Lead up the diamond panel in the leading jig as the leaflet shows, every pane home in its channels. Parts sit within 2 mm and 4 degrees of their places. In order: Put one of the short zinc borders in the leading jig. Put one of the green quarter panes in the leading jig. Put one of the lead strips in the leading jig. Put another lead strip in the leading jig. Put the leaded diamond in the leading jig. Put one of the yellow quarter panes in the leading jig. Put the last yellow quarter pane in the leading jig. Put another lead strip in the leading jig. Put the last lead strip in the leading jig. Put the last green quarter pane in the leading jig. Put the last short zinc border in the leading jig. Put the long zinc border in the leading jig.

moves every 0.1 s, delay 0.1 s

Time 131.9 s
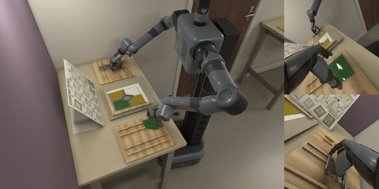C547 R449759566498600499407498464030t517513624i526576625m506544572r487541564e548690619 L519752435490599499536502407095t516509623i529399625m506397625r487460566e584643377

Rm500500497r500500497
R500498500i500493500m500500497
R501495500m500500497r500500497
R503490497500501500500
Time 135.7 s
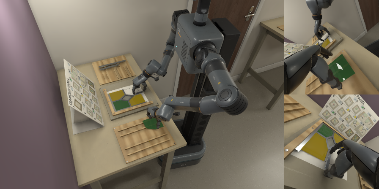C547 R495758502499600500403499475039t517508623i527584625m506544571r487540564e560717589 L519752435490599499536502407095t516509623i529399625m506397625r487460566e584643377

R500499500499500502500
R501498500498500506500m500500501r500500501
R503497501497501512500
R503496500496500515500
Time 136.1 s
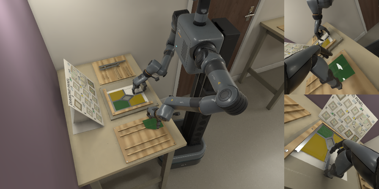C547 R495757502492600498404492475038t517509623i527584624m506544574r487540566e563716591 L519752435490599499536502407095t516509623i529399625m506397625r487460566e584643377

R501497499496500514500
R496498498497500510500
R491499496
R489500496e490502497
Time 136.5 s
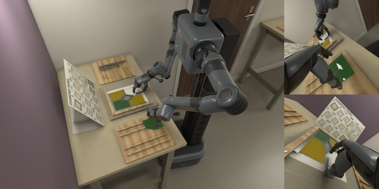C547 R494756501475597494406474476038t517509623i527584624m506544574r487540567e565716593 L519752435489599499536502407095t516509623i529399625m506397625r487460566e584643377

R491500496
R495500498
R500500500
R502500504
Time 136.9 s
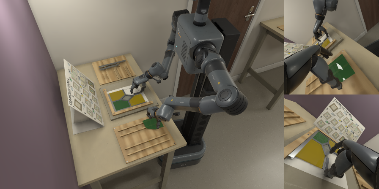C547 R491756500475597494406474476038t517509623i527584624m506544575r487540567e562716592 L519752435490599499536503407095t516509623i529399625m506397625r487460566e584643377

R503499509
R497499511
R487500509
R481501503
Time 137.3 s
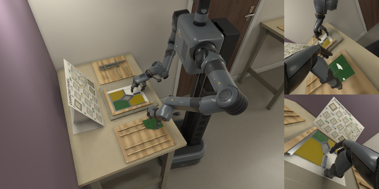C547 R490756503475597493406474476038t517509623i527584624m506544574r487540567e563715595 L519752435490599499536503407095t516509623i529399625m506397625r487460566e584643377

R479500495
R483500488
R490500485
R496500485e491504489
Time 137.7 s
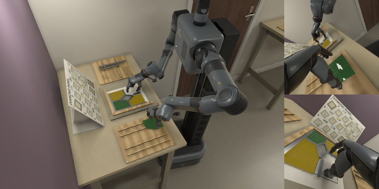C547 R482756501475597494406474476038t517509623i527584624m506544575r487540567e558717590 L519752435490599499536502407095t516509623i529399625m506397625r487460566e584643377

R499500487
R500500491
R500500494
R500500497
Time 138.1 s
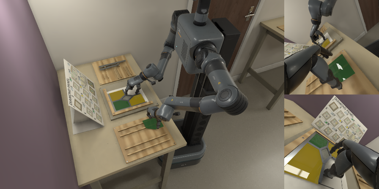C547 R482756496475597494406474476037t516509623i527584624m506544575r487540567e555718586 L519752435490599499536502407095t516509623i529399625m506397625r487460566e584643377

hold
R500500501t501500500
R500500504
R500495507t502500500
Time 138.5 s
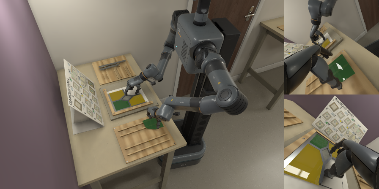C547 R482756496475597494406474476037t516509623i527584624m506544575r487540567e556718587 L519752435490599499536503407095t516509623i529399625m506397625r487460566e584643377

R501487508t501500500
R501483507
R500482504
R499487502t499500500
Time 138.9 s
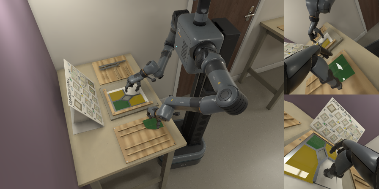C547 R482750499475597493406474476037t517509623i527584624m506544575r487540567e556717589 L519752435490599499536502407095t516509623i529399625m506397625r487460566e584643377

R499493501
hold
R500500500
hold
Rt500499500i500501501m500500501
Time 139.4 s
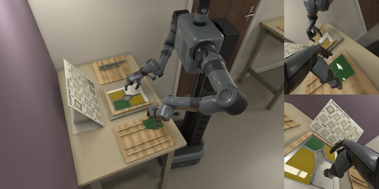C547 R482748499475597494406474476037t517509623i527584624m506544575r487540567e556717589 L519752435490599499536502407095t516509623i529399625m506397625r487460566e584643377

Rt500495501i501506502m500501512
Rt500487501i501514501m500514534
Rt500481499i502516499m500544546
Rt501483498i502515498m500558537
Ri501510498m500544517
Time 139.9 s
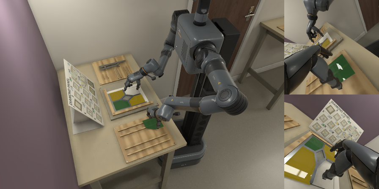C547 R482748499475597494406474476072t516494624i528599625m506567617r487540567e556717589 L519752435490599499536502407095t516509623i529399625m506397625r487460566e584643377

Rm500525502
Rm500511499
Rt500499500
hold
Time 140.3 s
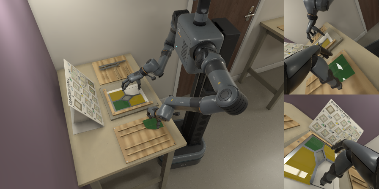C547 R482748499475597494406474476096t517487622i529606623m506605625r487540567e556717589 L519752435490599499536502407095t516509623i529399625m506397625r487460566e584643377

hold
R497500504500497500500t500501500i500497501m500499500
R493501510500493499500t500507502i499489502m500493500
R487501518501488497500t500512502i498484501m500488500e484482529
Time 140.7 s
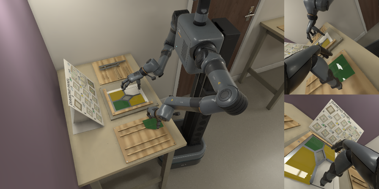C547 R481748500475597493407474473096t517487622i529605624m506606625r487540567e555715592 L519752435490599499536503407095t516509623i529399625m506397625r487460566e584643377

R482500525502482496500t500515501i499486500m500488500
R476500532502477496500i499490500m500488500
R473500537502474495500t500506500i499489500m500488500
R471499538503472495500i499487500m500488500
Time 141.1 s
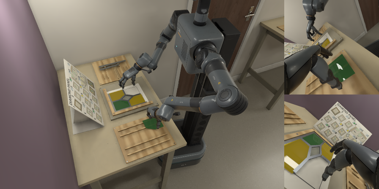C547 R473749512483598490418480447070t517503626i527588625m506591625r487540567e543699610 L519752435490599499536503407095t516509623i529399625m506397625r487460566e584643377

R472499537504473495500t499502498i499489500m500488500
R473499534504476496500t499508499i499488500m500488500
R477499529503480497500t500511500i499489500m500488500
R479500527503481497500t500512500i499495500m500488500
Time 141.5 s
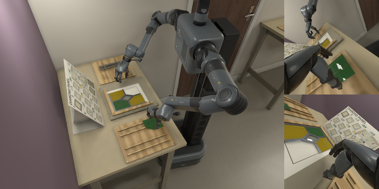C547 R462749527493599491442489419050t517508623i526572625m506576625r487540567e527672619 L519752435490599499536502407095t516509623i529399625m506397625r487460566e584643377

R480500527504482498500t500512500i500495500m500495500
R479500527504483498500t500511500m500496500e481476493
R481501526504482498500t500511500m500498500e489497493
R479501528505478498500t500501499i500498499m500496499e488506490
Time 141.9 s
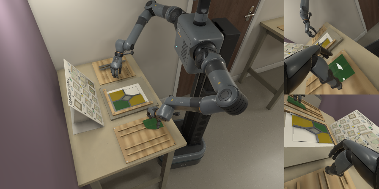C547 R454749539497600495465495406029t517521624i525566625m506567625r487540567e518661617 L519752435490599499536502407095t516509623i529399625m506397625r487460566e584643377

R475499533506474498500t501507498i500495498m500495498r500500498 L500500500
R473498535506472498500t500503500i500501500m500500501r500500501 L500506500
R473499537506472499500t500506500i500499500m500499500r500500499 L500512500
R474501535506473500500t501510498i500496499m500496499r500500498 L499516499
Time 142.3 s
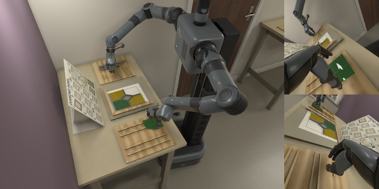C547 R443748553499600502502502400020t517527623i525564624m506564624r487540566e511665610 L519754435490599499536502407095t516509623i529399625m506397625r487460566e584645377

R475503533506475501500t500499501i500501501m500501500r500500501 L500518498
R480504527506479501500t500497501i500503501r500500501 L501515499
R485503522505483501500m500504501 L501509500
R491503515504489500500 L500504500
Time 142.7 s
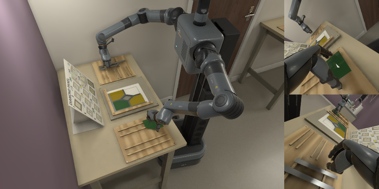C547 R433749566495600508536509407019t517529623i525565625m506565624r487540566e502669600 L519760435490599499536503407095t516509623i529399625m506397625r487460566e582650377

R495503510503494500500
R498501504501497500500
hold
hold
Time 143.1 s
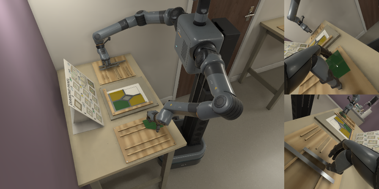C547 R431750570494599510544511411021t517528624i525566625m506566624r487540566e500669597 L519761435490599499536502407095t516509623i529399625m506397625r487460566e582650377

hold
Lt500491501i500504500m500505500
Li500504500
Li500499500
Lt501499501i500496499m500505500
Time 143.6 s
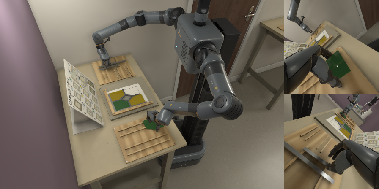C547 R431750570495599510544512411021t517528624i525566625m506566624r487540566e500669597 L519761435490599499536503407088t516505623i528402626m506401625r487460566e582650377

Lm500505500
Lt501494501i500499500m500501500
Lt500485501i500504501m500503500r500500498
Lt500478501i500508502m500507500r500500497
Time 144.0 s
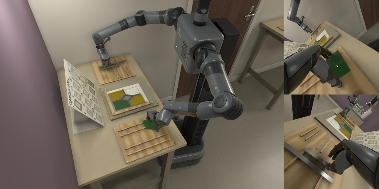C547 R431750570495599510544512411021t517528624i525566625m506566624r487540566e500669597 L519761435490599499536502407088t517504624i529399625m506402625r487460566e582650377

Lt500478501i500508502m500510500
Lt500480501i500508502m500512500r500500497
Lr500500497
L500499500
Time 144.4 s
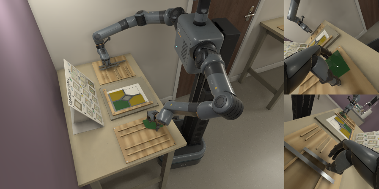C547 R431750570495599510543512411021t517528624i525566625m506566624r487540566e500669597 L519761435490599498536502407084t516501624i528400625m506401624r487460562e582650377

Lt501481501r500500497
L500499500
L500496500
L500490500r500499498
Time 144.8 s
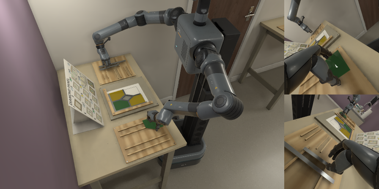C547 R431750570495599510543512411021t517528624i525566625m506566624r487540566e500669597 L519760435490599499536503407084t516501624i528400625m506401624r487460559e583649377

L498484504
L495478511
L491477522r500499499
L485480535
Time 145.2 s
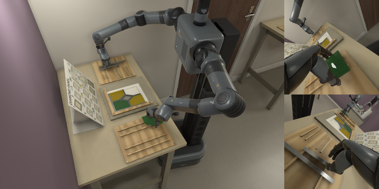C547 R431750570495599510544512411021t517528624i525566625m506566624r487540566e500669597 L516752440489599498536502407084t516501624i528400625m506401624r487459558e583646377

L481488544
L478494548e480543502
L476498551e474551507
L474500552e470555513
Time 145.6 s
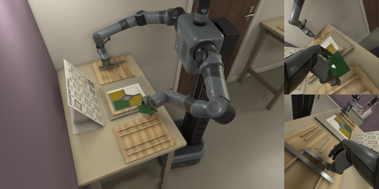C547 R431750570495599510543512411021t517528624i525566625m506566624r487540566e500669597 L508749460490599498536502407084t516501624i528400626m506401624r487458557e575663378

L474501553e467553519
L474501554500500501500
L476500554
L478499554
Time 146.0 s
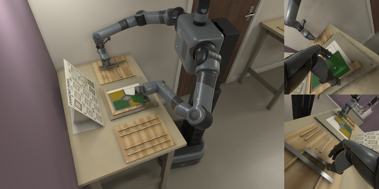C547 R431750570494599510543512411021t517528624i525566625m506566624r487540566e500669597 L497749483490599498536502407084t516501624i528400626m506401624r487458557e559685389

L478499552
L477500551
L478503546
L482507537
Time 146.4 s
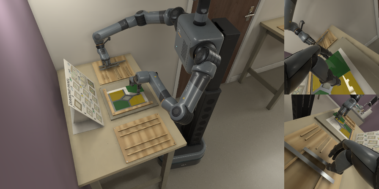C547 R431750570495599510543512411021t517528624i525566625m506566624r487540566e500669597 L487750505490599498536502407084t516501624i528400626m506401624r487458557e544696405

L488510526
L494513515
L497514506
L499514501
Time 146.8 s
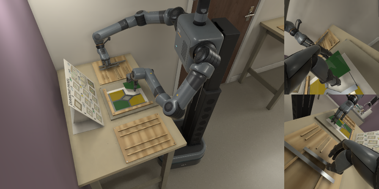C547 R431750570495599510543512411021t517528624i525566625m506566624r487540566e500669597 L484755513490599498536502407084t516501624i528400626m506401624r487458557e540700413

L501511500
L501508500
L501504501
hold
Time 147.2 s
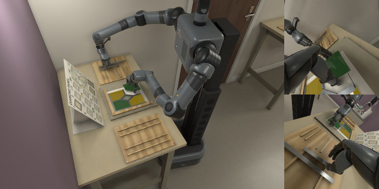C547 R431750570495599510544512411021t517528624i525566625m506566624r487540566e500669597 L484758513489599498536502407084t516501624i528400626m506401624r487458557e541701414

hold
L500500499
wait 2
Lt502486501i500506501m500509500r500499499
Lt500495500i500502500m500503500r500499500
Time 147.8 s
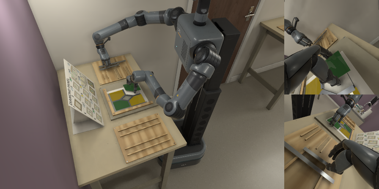C547 R431750570495599510544512411021t517528624i525566625m506566624r487540566e500669597 L484759513489599498536502407084t516501624i528400626m506401624r487458557e542701414

Lt500501500i500499500m500499500r500501500
Lt499501500i500498500r500501501
Lt500502500m500498500
Lt500502500i500498499m500498500
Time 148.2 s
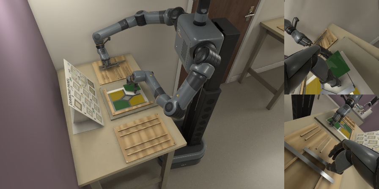C547 R431750570495599510544512411021t517528624i525566625m506566624r487540566e500669597 L484759513489599498536502407088t516504623i529399625m506400624r487458557e542701414

Lt500503500m500496500
Lt500505500m500497500r500501504
Lt501504500m500499500r500501505
Li500497499r500501506
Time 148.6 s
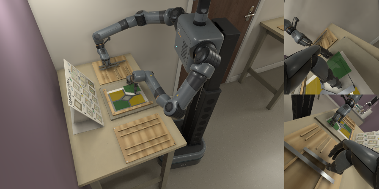C547 R431750570495599510543512411021t517528624i525566625m506566624r487540566e500669597 L484759513489599498536502407094t516509623i528401626m506396624r487459560e542701414

Lt501501500r500500505
L500499501501500500500r500500504
L500498500502499500500
L499495498506497500500i500496499
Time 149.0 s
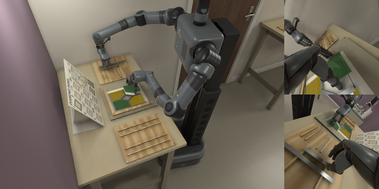C547 R431750570495599510543512411021t517528624i525566625m506566624r487540566e500669597 L484758513489599500537504407095t517509623i528401626m506397624r487460566e542701414

L498491496512495499500r500500501
L496488496515492499500
L495489497516489499500
L492492503512485499500
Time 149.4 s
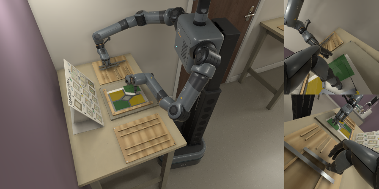C547 R431750570495599510543512411021t517528624i525566625m506566624r487540566e500669597 L482753513490598518547521414096t517510623i529397625m506397624r487460567e549704410

L489496508508480499500
L486498512505476498500
L485500513503474497500
L485500513503473498500
